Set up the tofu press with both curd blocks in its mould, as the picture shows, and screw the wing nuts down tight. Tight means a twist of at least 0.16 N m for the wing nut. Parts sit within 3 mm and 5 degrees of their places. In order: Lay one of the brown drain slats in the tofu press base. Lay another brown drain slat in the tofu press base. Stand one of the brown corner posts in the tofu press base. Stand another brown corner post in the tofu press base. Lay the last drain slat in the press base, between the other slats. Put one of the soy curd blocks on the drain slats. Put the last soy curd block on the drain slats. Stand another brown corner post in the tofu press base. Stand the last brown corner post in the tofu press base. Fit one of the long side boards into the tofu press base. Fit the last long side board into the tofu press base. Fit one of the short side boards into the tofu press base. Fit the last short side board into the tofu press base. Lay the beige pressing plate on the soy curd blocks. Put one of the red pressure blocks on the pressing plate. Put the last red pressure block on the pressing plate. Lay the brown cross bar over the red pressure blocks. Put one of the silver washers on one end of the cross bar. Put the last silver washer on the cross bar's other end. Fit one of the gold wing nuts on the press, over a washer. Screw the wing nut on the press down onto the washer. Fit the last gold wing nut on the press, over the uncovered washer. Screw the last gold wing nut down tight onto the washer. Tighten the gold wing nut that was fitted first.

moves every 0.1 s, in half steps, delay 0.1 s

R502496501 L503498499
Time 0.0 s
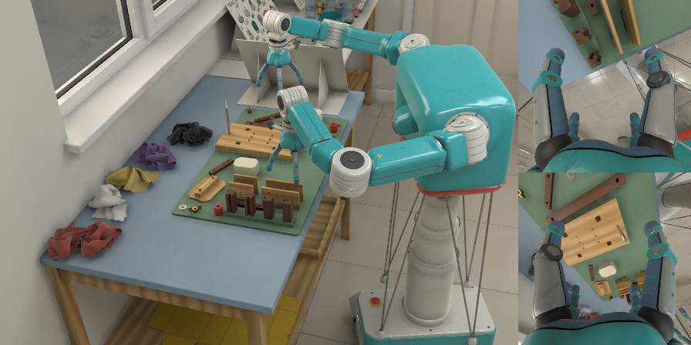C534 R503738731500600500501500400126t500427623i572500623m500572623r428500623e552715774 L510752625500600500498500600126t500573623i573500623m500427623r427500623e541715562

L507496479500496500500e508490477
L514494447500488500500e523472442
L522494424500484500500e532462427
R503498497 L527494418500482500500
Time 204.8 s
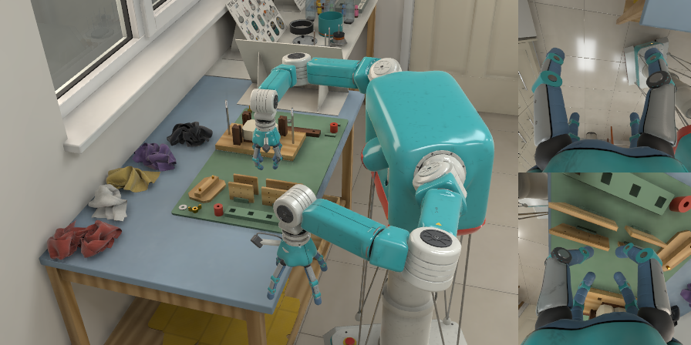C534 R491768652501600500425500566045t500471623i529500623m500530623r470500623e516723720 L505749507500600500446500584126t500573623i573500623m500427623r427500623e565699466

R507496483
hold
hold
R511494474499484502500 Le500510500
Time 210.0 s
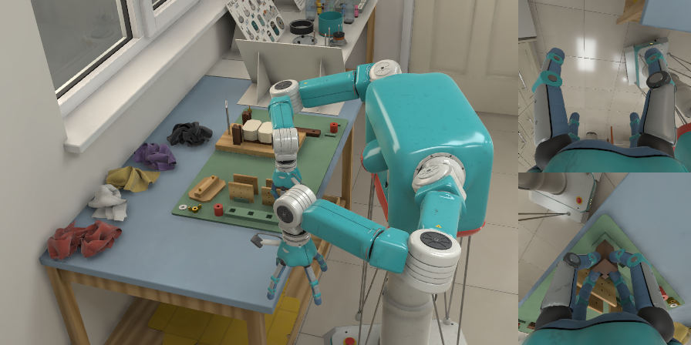C534 R503782622500600500405500533021t500483624i518500624m500518624r482500624e508733694 L505750507500600500446500584126t500573623i573500623m500427623r427500623e565700466

Rt500512494i483500491m500484491r516500492
Rt500515492i479500488m500480489r519500489
Rm500482490r517500491
Rm500486493
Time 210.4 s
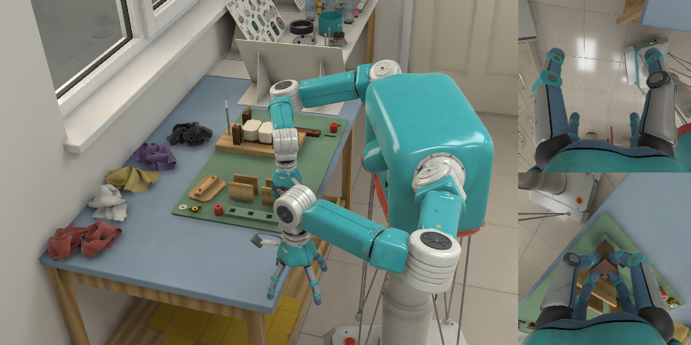C534 R503782622500600500405500532016t500484623i517500623m500513622r485500622e508733694 L505750507500600500446500584126t500573623i573500623m500427623r427500623e565700466

Rt500514493
Ri480499489r515499492
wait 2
Ri480499489m501487493r515499492
Ri480498489m501487493r515498492
Ri480498488m501488493r515498492
Ri479498488m501488493r515498492
Ri480498488m501488493r515498492
Ri480498489m501488494r515498492
R500488500i480497489m502488494r515497492
R502476501i480497489m502488494r515497492
R502460501t500514492i480497489m502488494r515497492
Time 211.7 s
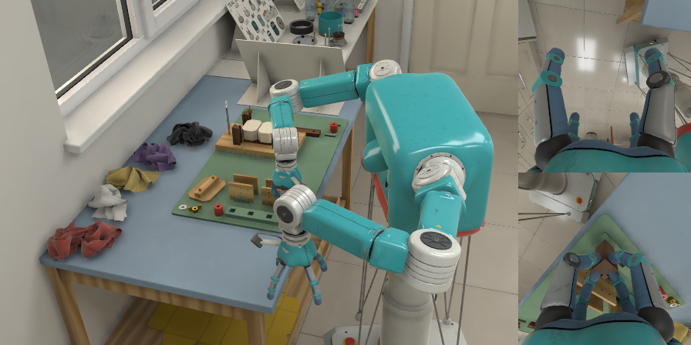C534 R503780622500600500405500533016t500484623i517500623m500513622r485500622e507732694 L505750507500600500446500584126t500573623i573500623m500427623r427500623e565700466

R502444501i480497489m502488494r515497492
R501432503i480497489m502488494r515497492
R499424502i480497488m502488494r515496492e493450501
R499426513i480496488m502489494r515496492e494432513
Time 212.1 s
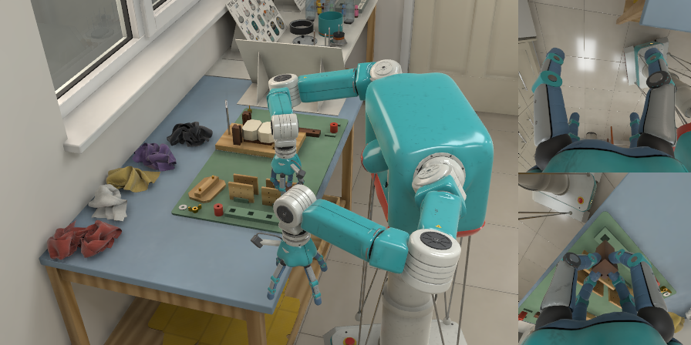C534 R503766622500600500405500532016t500484623i517500623m500513622r485500622e506724694 L505749507500600500446500584126t500573623i573500623m500427623r427500623e565700466

R499436528i480496488m502489494r515496492
R499456548i480496488m502489494r515496492
R496478564i480496489m502489495r514496493e518484564
R496496575i480496489m502489495r514496493
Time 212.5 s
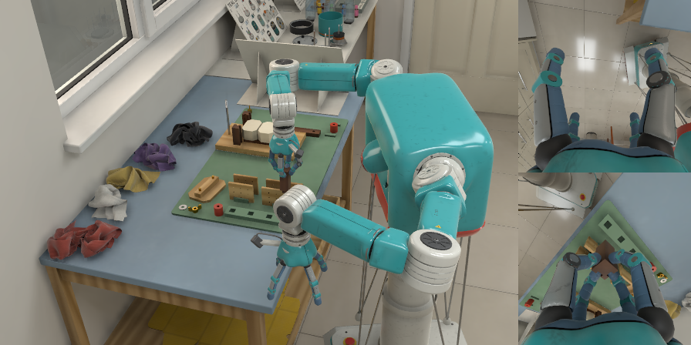C534 R502757632500600500405500533016t500484623i517500623m500513621r485500622e508716704 L505750507500600500446500584126t500573623i573500623m500427623r427500623e565701466

R497500577i480496488m502490495r514496492
R497500577i480496489m502490495r514496493
R494500578500500500500i480496489m503490495r514496493
R494498578i479496488m503490495r514495493
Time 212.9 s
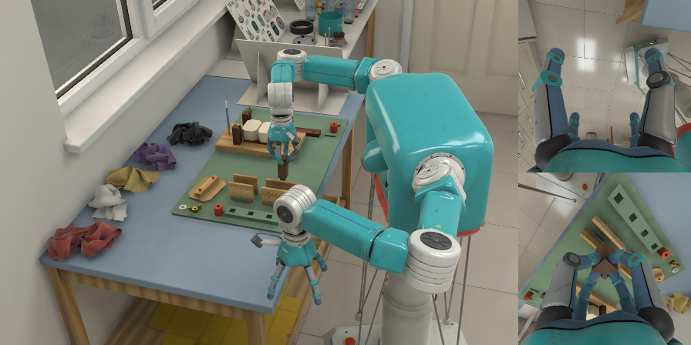C534 R501758649500600500405500533016t500484623i517500623m500513622r485500622e515715720 L505750507500600500446500584126t500573623i573500623m500427623r427500623e565701466

R495498576i479496488m503490495r514495493
R496498575i479495488m503490495r514495493
R496498575i479495488m503490495r514495493
R495498576i479495488m503491495r514495493
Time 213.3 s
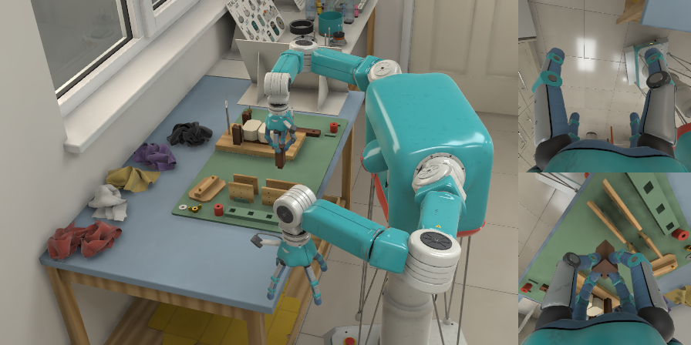C534 R500758666500600500405500532016t500484623i517500623m500513622r485500622e526714733 L505750507500600500446500584126t500573623i573500623m500427623r427500623e565701466

R494496578i479495488m503491496r514495493
R494496578t501515492i479495488m503491496r514495493
R494496578i479495488m503491496r513495493
R497498577i479495488m503491496r513495493
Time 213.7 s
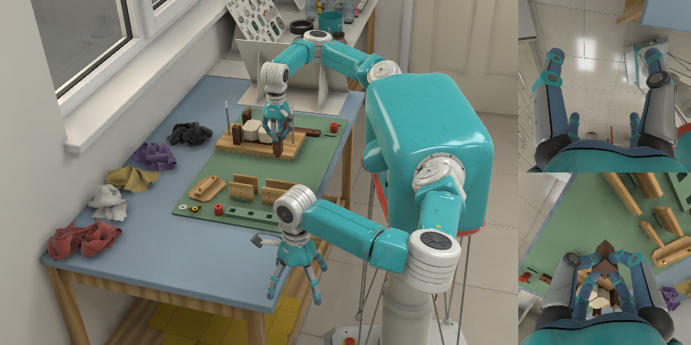C534 R498758683500600500405500532016t500484623i517500623m500513622r485500622e538711744 L505750507500600500446500584126t500573623i573500623m500427623r427500623e565701466

R497498577i479495488m503491496r513495493
R495500576502502501500i479495488m503492496r513494493
R496500575t501515492i479495488m503492496r513494493
R496500575500500500500t501515492i479495488m503492496r513494493
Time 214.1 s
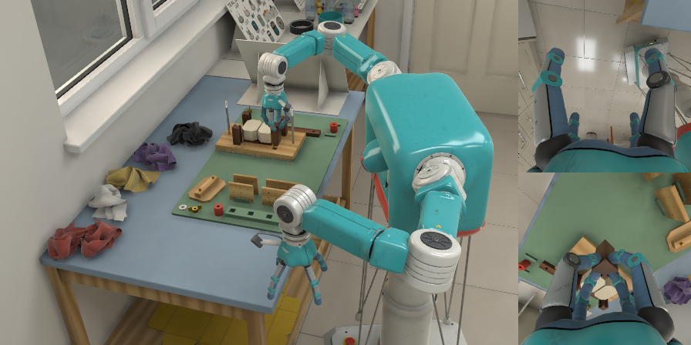C534 R497759700500600500406500533016t500484623i517500623m500513622r485500622e550707750 L505750507500600500446500584126t500573623i573500623m500427623r427500623e565701466

R493502580t501515492i479495488m503492496r513494493
R494508574t501515492i479494488m504492497r513494494
R494516559t501515492i479494488m504492497r513494494
R497522538t501515492i479494488m504493497r513494494
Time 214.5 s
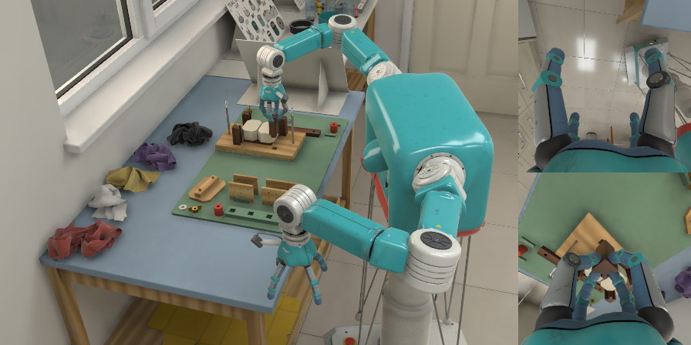C534 R496762715500600500406500533016t500484623i517500623m500513622r485500622e558704753 L505749507500600500446500584126t500573623i573500623m500427623r427500623e565701466

R500524515t501515492i479494488m504493497r513494494
R503522503t501515492i479494488m504493497r512494494
R503522499t501515492i479494488m504493497r512494494
R501518498t501515492i479494488m504493497r512493494
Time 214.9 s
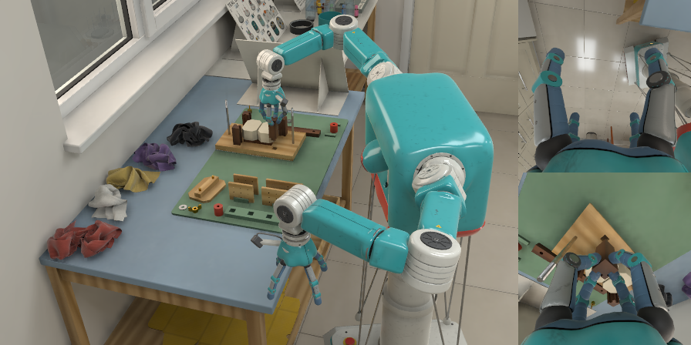C534 R496767717500600500406500533016t500484623i517500623m500513622r485500622e558706753 L505750507500600500446500584126t500573623i573500623m500427623r427500623e565701466

R501514498t501515492i479494488m504493497r512493494
R503512499t501515492i479494488m504493497r512493494
R502508501t501515492i479494488m504493497r512493494
R500504500t501515492i479494488m504493497r512493494
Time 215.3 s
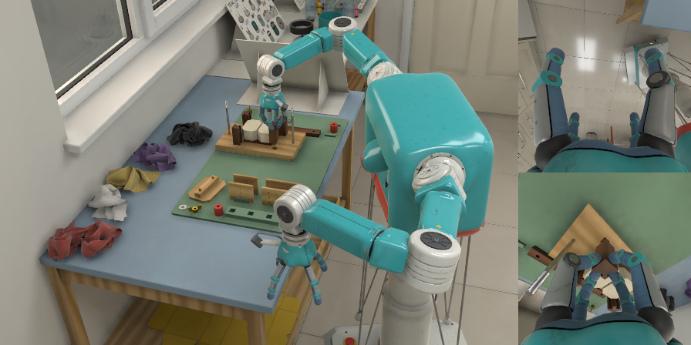C534 R496771717500600500406500533016t500484623i517500623m500513622r485500622e558707753 L505750507500600500446500584126t500573623i573500623m500427623r427500623e565701466

R500502500t501515492i479494488m504493497r512493494
R501502503t501515492i479494488m504493497r512493494
R501502503t501515492i479494488m504493497r512493494
R502502501t501515492i479494488m505494497r512493494
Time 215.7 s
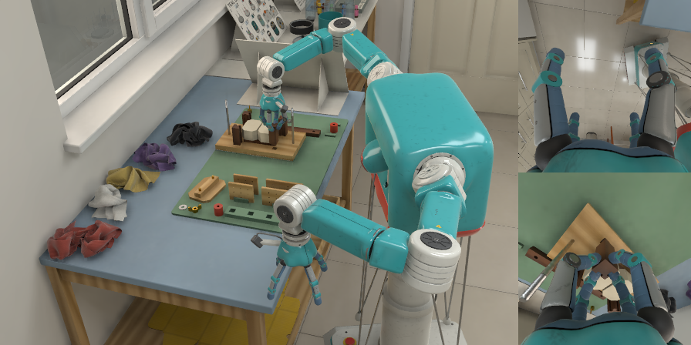C534 R496772717500600500406500533016t500484623i517500623m500513622r485500622e558708753 L505750507500600500446500584126t500573623i573500623m500427623r427500623e565700466

R501502498t501515492i479494488m505494497r512493494
R501500498t501515492i479494488m505494497r512493494
R502498501t501515492i479494488m505494497r512493494
R502498501t501515492i479494488m505494497r512493494
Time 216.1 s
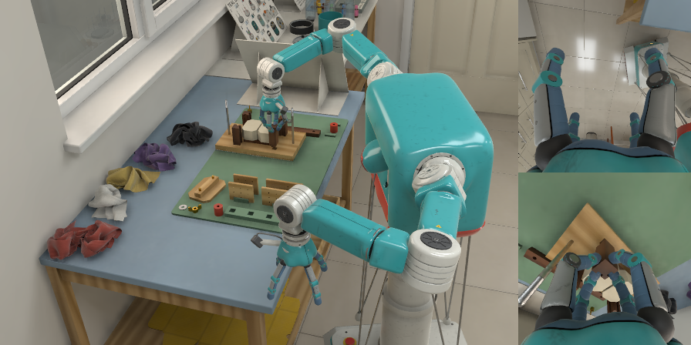C534 R496773717500600500406500533016t500484623i517500623m500514622r485500622e558708753 L505750507500600500446500584126t500573623i573500623m500427623r427500623e565700466

Rt501515492i479494488m505494497r512493494
Rt501515492i479494488m505494497r512493494
Rt501515492i479494488m505494498r511493494
Rt501515492i479494488m505494498r511493494
Rt501515491i479494488m505494497r511493494
R501498498t501515492i479494488m505494497r511493494
